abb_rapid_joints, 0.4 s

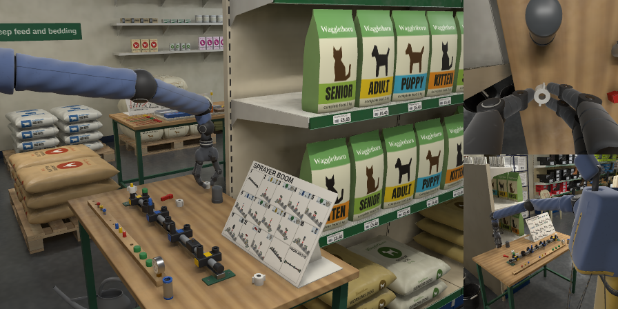R joints 78 47 -102 39 -69 11 -42, 861 -750 902, 0 0 -100, -59 81 0, 19, tips 0 -22 177, 15 20 178, -15 19 178. Torso joints 894. Base. Camera -946 -1318 1584, 93 23 -28, 24 -97 -1
MoveAbsJ [77.6,47.5,-102.1,38.9,-69.4,10.7,-41.8], vmax, fine, tool0;
g_MoveTo 19.0;
Set_thumb [0.0,-21.7,176.8];
Set_index [15.2,20.2,178.4];
Set_middle [-15.2,19.4,178.0];
Set_torso [893.7];
Set_base [0.0,0.0,0.0];

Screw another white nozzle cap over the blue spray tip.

MoveAbsJ [83.5,50.6,-103.6,45.1,-73.3,10.0,-39.6], vmax, fine, tool0;
g_MoveTo 4.1;
Set_thumb [0.0,-12.3,173.8];
Set_index [15.2,12.4,175.7];
Set_middle [-15.2,13.7,176.1];
